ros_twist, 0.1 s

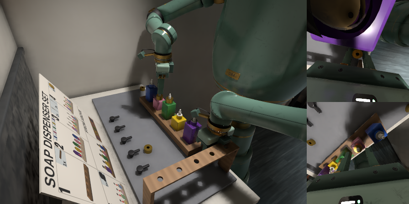R 334 -182 147, 0 0 -100, -46 -89 0, 45. L 310 120 27, 0 0 -100, -100 0 0, 29. Base. Camera 687 368 493, -42 -73 -54, -88 48 4

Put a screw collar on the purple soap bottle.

right_twist: {linear: {x: 0.001, y: 0.002, z: 0.052}, angular: {x: 0.00, y: 0.00, z: 0.00}}
right_gripper: {position: 0.045}
left_twist: {linear: {x: -0.001, y: 0.000, z: 0.005}, angular: {x: 0.00, y: 0.00, z: 0.00}}
left_gripper: {position: 0.000}
cmd_vel: {linear: {x: 0.000, y: 0.000}, angular: {z: 0.00}}
